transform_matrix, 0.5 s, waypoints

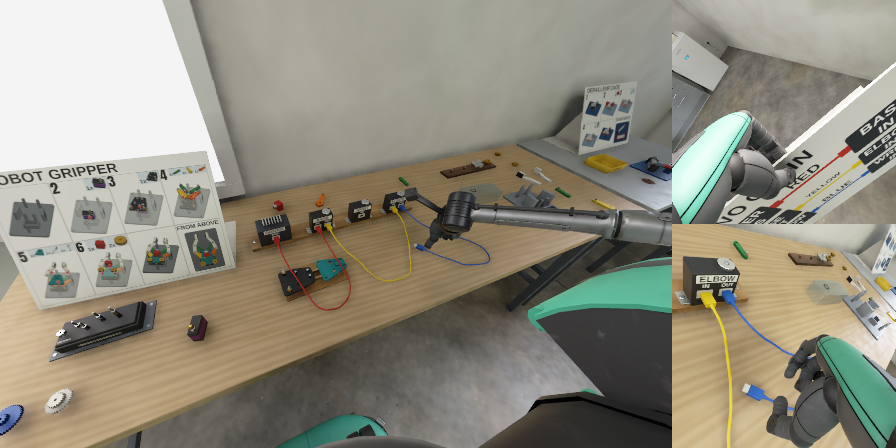R 420 -463 48, 8 5 -100, 51 -86 0, 13, tips 18 28 106, 18 67 107, 7 44 74, -10 40 66, -22 39 59. L 104 623 380, -7 -14 -99, -45 -88 15, 0, tips 13 -38 124, 17 -51 125, 4 -51 124, -13 -49 122, -27 -53 109. Base. Camera 110 -32 534, 66 -29 -69, -38 -93 3
right matrix: 0.854 0.514 0.079 0.420 0.512 -0.858 0.051 -0.463 0.094 -0.003 -0.996 0.048; gripper: 0.013; thumb: 0.018 0.028 0.106; index: 0.018 0.067 0.107; middle: 0.007 0.044 0.074; ring: -0.010 0.040 0.066; little: -0.022 0.039 0.059
left matrix: 0.890 -0.450 -0.068 0.104 -0.455 -0.880 -0.135 0.623 0.001 0.151 -0.988 0.380; gripper: 0.000; thumb: 0.013 -0.038 0.124; index: 0.017 -0.051 0.125; middle: 0.004 -0.051 0.124; ring: -0.013 -0.049 0.122; little: -0.027 -0.053 0.109
base: 0.000 0.000 0.000

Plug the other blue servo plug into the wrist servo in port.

right matrix: 0.849 0.523 0.075 0.418 0.520 -0.852 0.050 -0.463 0.090 -0.003 -0.996 0.025; thumb: 0.018 0.027 0.106; ring: -0.010 0.040 0.065; little: -0.021 0.039 0.059
left matrix: 0.890 -0.450 -0.068 0.104 -0.455 -0.880 -0.135 0.623 0.001 0.151 -0.988 0.381; thumb: 0.015 -0.058 0.117; index: 0.020 -0.035 0.118; middle: 0.004 -0.048 0.123; ring: -0.012 -0.047 0.121
